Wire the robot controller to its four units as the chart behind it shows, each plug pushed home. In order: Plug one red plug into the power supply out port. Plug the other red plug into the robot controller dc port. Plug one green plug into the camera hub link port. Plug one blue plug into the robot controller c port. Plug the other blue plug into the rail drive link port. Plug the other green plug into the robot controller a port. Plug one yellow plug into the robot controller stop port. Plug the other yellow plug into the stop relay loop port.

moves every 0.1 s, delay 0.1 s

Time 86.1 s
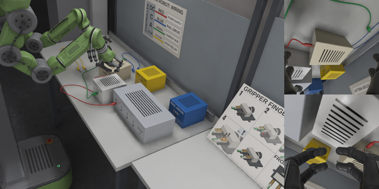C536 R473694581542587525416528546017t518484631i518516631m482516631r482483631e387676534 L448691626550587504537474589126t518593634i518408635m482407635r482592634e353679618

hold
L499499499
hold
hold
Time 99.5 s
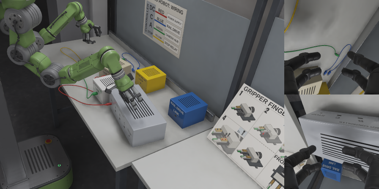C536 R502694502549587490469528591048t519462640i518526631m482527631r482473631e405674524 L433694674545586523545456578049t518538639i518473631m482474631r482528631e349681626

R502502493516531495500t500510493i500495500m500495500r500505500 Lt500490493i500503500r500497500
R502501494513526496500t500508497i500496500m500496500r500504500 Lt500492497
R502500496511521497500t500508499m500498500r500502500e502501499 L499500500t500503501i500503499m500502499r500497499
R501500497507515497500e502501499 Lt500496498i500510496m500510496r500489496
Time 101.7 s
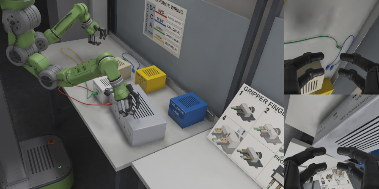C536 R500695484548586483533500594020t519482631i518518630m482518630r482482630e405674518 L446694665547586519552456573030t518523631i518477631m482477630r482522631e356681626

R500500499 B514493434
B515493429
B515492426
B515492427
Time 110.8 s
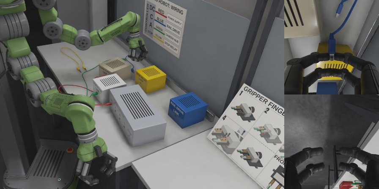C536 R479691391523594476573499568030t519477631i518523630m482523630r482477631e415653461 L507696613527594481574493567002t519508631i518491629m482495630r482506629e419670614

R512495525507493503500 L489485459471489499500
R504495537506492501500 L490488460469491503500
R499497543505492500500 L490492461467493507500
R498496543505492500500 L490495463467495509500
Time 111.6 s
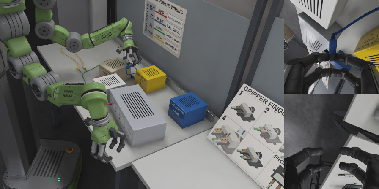C536 R482689420523597496557490581030t519477631i518523630m482523630r482477631e414654471 L500688581528560425553555564001t518508631i518491629m482495629r482505629e410673613

R497497542506492500500 L498499497495500502500
R498497543506492499500
R498498543506492499500
R497498543506492499500 L499500500
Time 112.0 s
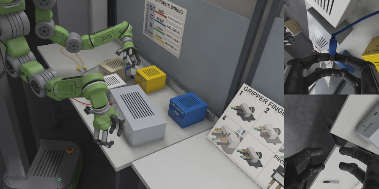C536 R482688439524597506547483587030t519477631i518523630m482523630r482477631e410656479 L499688578526553420551563558001t518508631i518491629m482495629r482505629e409673613

R497498543506491499500
R497498542506491499500
R498498542506492498500
R498498543506492498500
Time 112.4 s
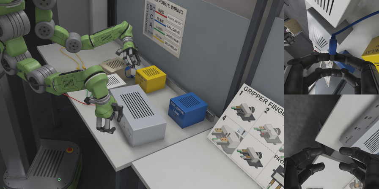C536 R481687457524596516535476591030t519477631i518523630m482523630r482477631e406656487 L499688578526553420551563558001t518508631i518491629m482495629r482505629e409673613

R497498543506492498500
R497498543506492498500
R498498543506492497500 Lt501484488i499521486
R498499542506492497500
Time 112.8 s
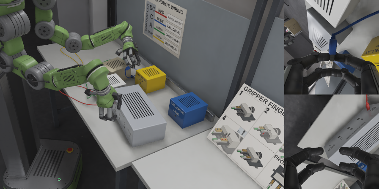C536 R480686476525593526523468592030t519477631i518523630m482523630r482477631e401657493 L499688578526553420551563558001t518508631i518491629m482495629r482505629e409673613

R498498542505492497500
R498498542505492497500e492506510 Lt500488491i499517490m500517488r500483488
R497498542506492497500e493508509 Lt500492494i499512494m500512492r500489493
R497499542506493497500e494508509 Lt500493495i499509496m500510494r500491495e501501500
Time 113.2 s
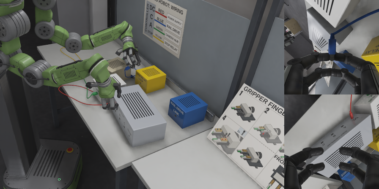C536 R479686497525589537509460591030t519477631i518523630m482523630r482477631e396660500 L499688578526553420551563558001t518508631i518491629m482495629r482505629e410674613

R498498542506493496500 Li499509496
R498498542506492496500 Li499509495
R498499542505492496500
R498499541505493495500
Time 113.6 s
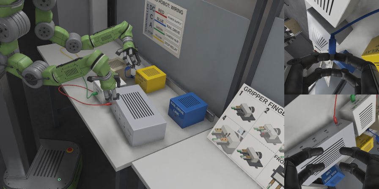C536 R478685514525585545498453589030t519477631i518523630m482523630r482477631e394662503 L499688578526553420551563558002t519509631i518491629m482495630r482506629e410674613

R498498541506493495500
R498498541506493495500
R498498541505493495500
R498499542505494495500
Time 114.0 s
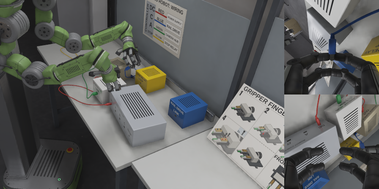C536 R478684533526580554486448584030t519477631i518523630m482523630r482477631e391665506 L499688578526553420551563558002t519509631i518491629m482495630r482506629e410674613

R498499542505494495500
R498498541505493494500
R498498541506494494500
R499500541506494495500
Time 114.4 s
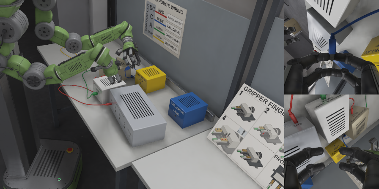C536 R477684552526574562473444578030t519477631i518523630m482523630r482477631e390668509 L499688578527553420551563558002t519509631i518491629m482495630r482506629e410674613

R501504537504495495500
R503509532503497496500 L499499500
R504513525
R505515519
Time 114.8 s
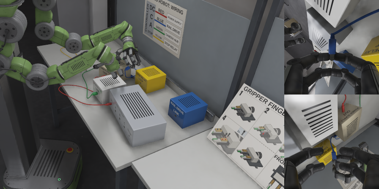C536 R478687570526568568464441572030t519477631i518523630m482523630r482477631e392672512 L499688579527553420551563558002t519509631i518491629m482495630r482506629e410674613

R505514513
R503509508
R501504504
hold
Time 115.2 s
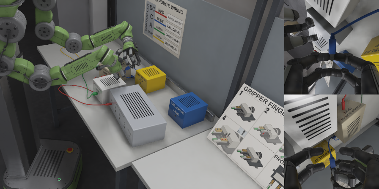C536 R480692576526568569464441572030t519477631i518523630m482523630r482477631e393673513 L499688579527553420551563558002t519509631i518491629m482495630r482506629e410674613

hold
hold
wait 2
R499500498
hold
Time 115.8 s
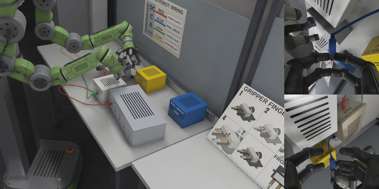C536 R480692576526568569464441572030t519477631i518523630m482523630r482477631e393673513 L499688579526553420551563558002t519509631i518491629m482495630r482506629e410674613

hold
hold
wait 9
R500502502499498498500t500505500i500496500m500496500r500504500
R502505504498497495500i500495500m500495500r500505500
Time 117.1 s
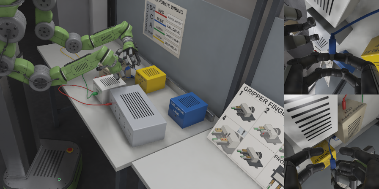C536 R480692575526568569464441572030t519477631i518523630m482523630r482477631e393673513 L499688579526553420551563558002t519509631i518491629m482495630r482506629e410674613

R503507506498496493500
R504509508497496493500t500502498i500496498m500496498r500504498
R504509509497497495500t500499500i500499500m500499500r500501500
R503508509499498497500t500500499i500497499m500497499r500503499
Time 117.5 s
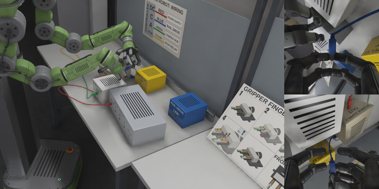C536 R482695578528568568455447572020t519482630i518518630m482518630r482482630e393674514 L499688579527553420551563558002t519509631i518491629m482495630r482506629e410674613

R502507507500499498500t500503498i500492497m500492497r500508497
R501505505t500501500i500499500m500499500r500501500
R500503502i500503502m500503502r500497502
Rt500498502
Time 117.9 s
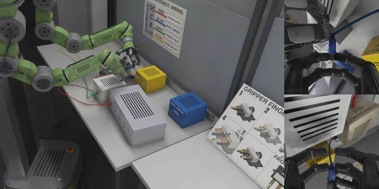C536 R483699582529568568452449571014t519484629i518513628m482513628r482487628e394675515 L499688579527553420551563558002t519509631i518491629m482495630r482506629e410674613

Rm500503501r500497501
Rt500503500i500497500m500497500r500503500
R499499500t500506500i500495500m500495500r500505500
Ri500495500m500495500r500505500
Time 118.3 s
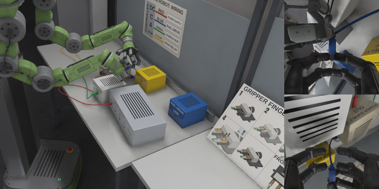C536 R483699582529568568452449571019t519483630i518518631m482517631r482483631e394675515 L499688579527553420551563558002t519509631i518491629m482495630r482506629e410674613

Rt500504500i500495500m500495500r500505500
Rt500503500i500495500m500495500r500505500
Ri500495500m500495500r500505500
Rt500503500i500495500m500495500r500505500
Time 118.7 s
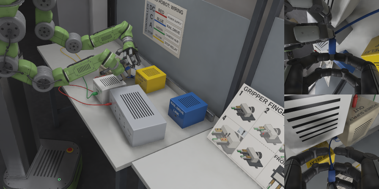C536 R483699582529568568452449571007t519489630i518511631m482511631r482489631e394675515 L499688579526553420551563558002t519509631i518491629m482495630r482506629e410674613

Rt500504500i500495500m500499500r500501500
Rt500504500i500496500m500500499r500500499
Rt500504500i500495500
Rt500504500i500494499
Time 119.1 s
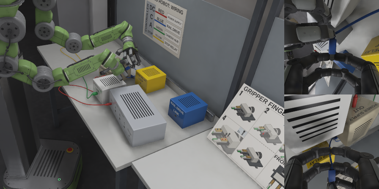C536 R483699582529568568452449571000t519492631i518506631m482510631r482490631e394675515 L499688579526553420551563558002t519509631i518491629m482495630r482506629e410674613

Rt500505500i500494499
Rt500505499
Rt500502498i500495497m500497499r500503499
Rt500502496i500494495m500496498r500504498
Rm500495498r500505498 Lt500494496i500507497m500507496r500493496
Ri500494496 Lt500498499i500503499m500503499r500497499
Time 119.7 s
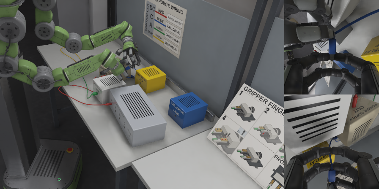C536 R483699582529568568452449571000t519493631i518505632m482509630r482491630e394675515 L499688579526553420551563558002t519509631i518491629m482495630r482506629e410674613

Rt500505497i500492495m500494497r500506497 Lt500501500i500499500m500499500r500501500
Ri500492496 Lt500501500
Lt500502499i500498499m500499499r500502499
Lt500502499m500498499r500502499
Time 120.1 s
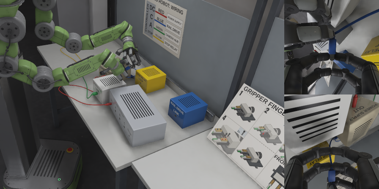C536 R483699582529568568452449571000t519493631i518505631m482508630r482491631e394675515 L499688579526553420551563558006t519511631i518489630m482493630r482508630e410674613

Lt500506500i500494500m500493500r500507500
Lt500509501i500490501m500488501r500511501
Rt500506497i500491495m500494497r500507497 Lt500507500i500492501m500489501
Rt500507497i500490494m500493496r500507496 Li500496501
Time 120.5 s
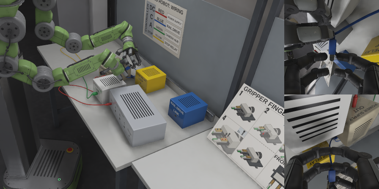C536 R483699582529568568452449571000t519493631i518505632m482508630r482491630e394675515 L499688579526553420551563558020t519518631i518482630m482485630r482515630e410674613

Ri500489494m500492496r500508496
Rt500507496i500489493m500491495r500509495
Rt500508495i500488492m500490494r500510494 Lm500499500r500501500
Ri500487492 L498498502
Rt499509494i500486491m500489493r500511493 L497495505
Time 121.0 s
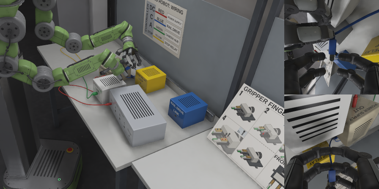C536 R483699582529568568452449571000t519494631i518505632m482508630r482492631e394675515 L499688579526553420551563558024t519520631i518480630m482480631r482519630e410674613

Rm500488493r500512493 L495492510
Rt500510494i500485490m500487492r500513492 L494490514
Rt500510493i500484489 L493489516
Rt500511493i500483488m500486491r500514491 L494488516
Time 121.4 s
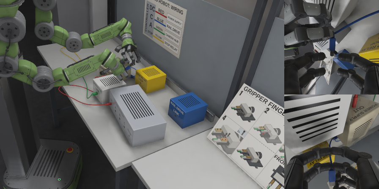C536 R483699582529568568452449571000t518494631i518505632m482508630r482492630e394675515 L497684584527553420551563559024t519520631i518480630m482480631r482520630e409673615

Rt500511492m500485490r500515490 L495491511
Ri500482487m500484490r500516490 L497494507
Rt500512491i500481486m500484489r500516489
Ri500480485m500483488r500517488
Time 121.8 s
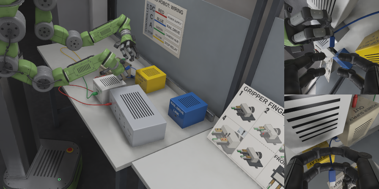C536 R483699582529568568452449571000t518494631i518505632m482508630r482492630e394675515 L496681589527553420551563558024t519520631i518480630m482480631r482520630e409671617

Rt500513491m500482488r500518488
Ri500479485m500482487r500518487
Rt500513491i500479484m500481487r500519487
Rt500514490i500478483m500480486r500520486
R501498498499501500500i500477482m500480485r500520485
R503497495498502500500t500515489m500479485r500521485
R508495490496503500500i500476481m500478484r500522484
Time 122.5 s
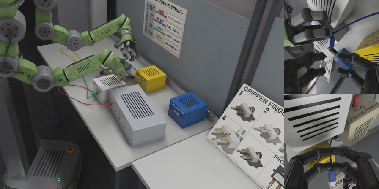C536 R484699581530569566453450573000t518495631i518504631m482508630r482492630e395675515 L496681589526553420551563558024t519520631i518480630m482480631r482520630e409671617

R514492485494504500500t500516488m500478483r500522483
R519489480492506500500i500475480m500477483r500523483
R522488477490508500500i500474479m500477482r500523482
R524488476489509500500
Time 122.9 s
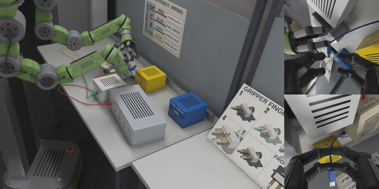C536 R491696574534575557458458580000t518495630i518504631m482508630r482492630e399672516 L496681589527553420551563558024t519520631i518480630m482480631r482520630e409671617

R524487476489509499500
R523486475490509499500
R523486475490509498500
R524486476490509498500
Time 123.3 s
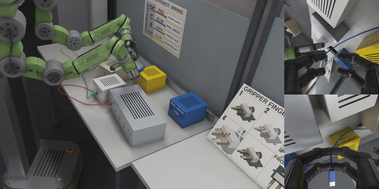C536 R503690563541582540470471591000t518495630i518504631m482508630r482492630e407667518 L496681589527553420551563558024t519520631i518480630m482480631r482520630e409671617

R524485476491509498500
R523483476492508498500
R523482477493508497500
R523480477494507497500
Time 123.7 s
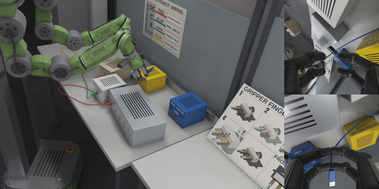C536 R515683551548585521482485597000t518495630i518504631m482508630r482492630e417660519 L496681589527553420551563558024t519520631i518480630m482480631r482520630e409671617

R522479478496506497500
R521477478497506497500
R521476478497506497500
R520475479498505497500
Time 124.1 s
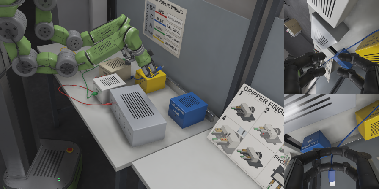C536 R525675542552584513490491599000t518495630i518504631m482508630r482492630e422656519 L496681589527553420551563558024t519520631i518480630m482480631r482520630e409671617

R519474480499505497500
R519473480500505498500
R519473480500504498500
R519473481500504497500
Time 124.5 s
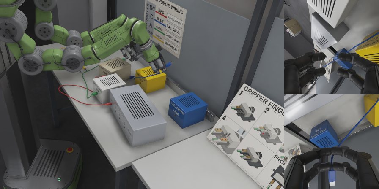C536 R534664534555583509497492600000t518495630i518504631m482508630r482492630e430648518 L496681589527553420551563558024t519520631i518480630m482480631r482520630e409671617

R519473481500504497500
R519473480500504497500
R519473481500504497500
R519473481501503497500
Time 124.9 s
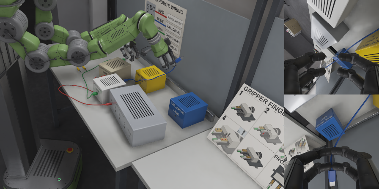C536 R544652525559581505502492600000t518495630i518504631m482508630r482492630e438639515 L496681589527553420551563558024t519520631i518480630m482480631r482520630e409671617

R518473481501503497500
R518473480500504497500
R519473481500504497500
R519473481500504497500
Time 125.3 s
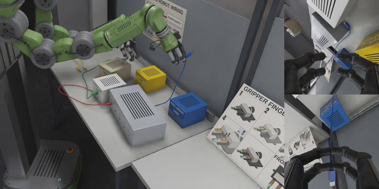C536 R554639516562578502508491599000t518495630i518504631m482508630r482492630e446625511 L496681589527553420551563558024t519520631i518480630m482480631r482520630e409671617

R518473481501504497500
R518473482501504497500
R517475482500503497500
R513480486500502497500
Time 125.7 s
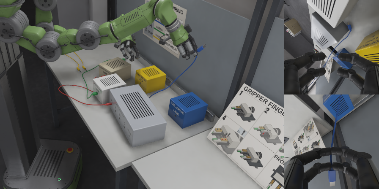C536 R562629509564577500513489599000t518495630i518504631m482508630r482492630e451615509 L496681589527553420551563558024t519520631i518480630m482480631r482520630e409671617

R507486491500502498500
R503492495
R500496498
R498499499500500499500
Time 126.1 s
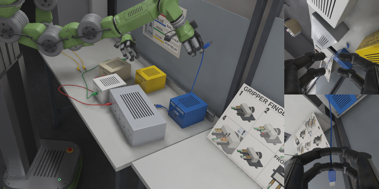C536 R566624505565576499514489598000t518495630i518504631m482508630r482492630e453607507 L496681588527553420551563558024t519520631i518480630m482480631r482520630e409671617

hold
hold
hold
hold
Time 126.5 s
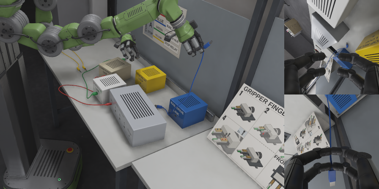C536 R566624505566575499514489598000t518495630i518504631m482508630r482492630e453607507 L496681588526553420551563558024t519520631i518480630m482480631r482520630e409671617

hold
hold
hold
hold
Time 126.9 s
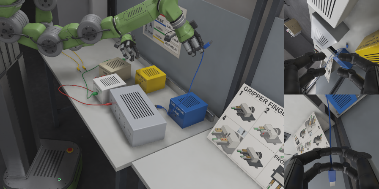C536 R566624505566575499514489598000t518495630i518504631m482508630r482492630e453608507 L496681589526553420551563558024t519520631i518480630m482480631r482520630e409671617

hold
R495501501
R489505503
R480511505
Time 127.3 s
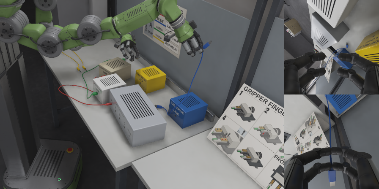C536 R564625506566575499514489598000t518495630i518504631m482508630r482492630e452611507 L496681588526553420551563558024t519520631i518480630m482480631r482520630e409671617

R472515508
R464520511
R457524513
R454527513
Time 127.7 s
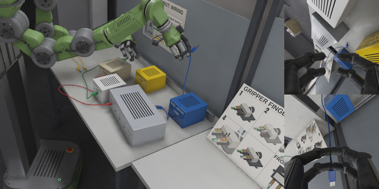C536 R549634510567575499514489598000t518495630i518504631m482508630r482492630e442628510 L496681589526553419551563558024t519520631i518480630m482480631r482520630e409671617

R454527512500500502500
R454528511500499503500
R454530508499498504500
R455531505498497505500
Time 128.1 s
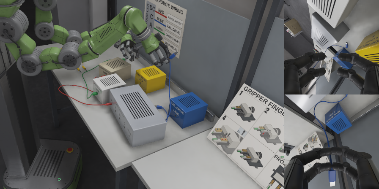C536 R529647515565576499513490599000t518495630i518504631m482508630r482492630e426645511 L496681589526553419551563558024t519520631i518480630m482480631r482520630e409671617

R456531503498497506500 Lt500498500i500502500m500502500r500498500
R456531501498496507500 L499500496502500499500t500497499i500503499m500504498r500497499
R457532498498495509500 L499500492505500498500t500498500i500502500m500502500r500498500
R459533494497494510500 L498501485509499496500t500498499i500503499m500503499r500497499
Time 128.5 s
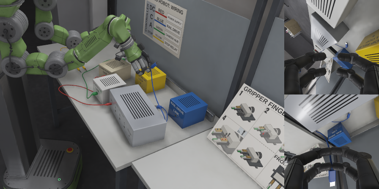C536 R512659515559581499509494599000t518495630i518504631m482508630r482492630e414653511 L496681588527555421552561560021t519518630i518482630m482482630r482518630e409671616

R460533492497494511500 L498502478514499495500t500500501i500500501m500499501r500500501
R460532491497493511500 L498503471519500493500
R461532489497492512500 L499503465523500492500
R462533489497492512500 L499503462525500492500
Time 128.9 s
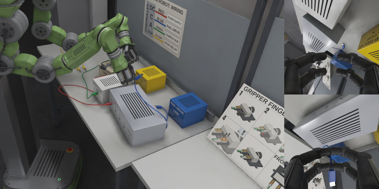C536 R494673512547588500499500600000t518495630i518504631m482508630r482492630e401658509 L496683577532569436556541572020t519518631i518482631m482482631r482517631e407673611

R462533489497492512500 L498504460525501492500
R462533489498492512500 L498505457523502492500
R462532489498491512500 L498507454519504494500
R465531487498491513500 L498510452513506496500
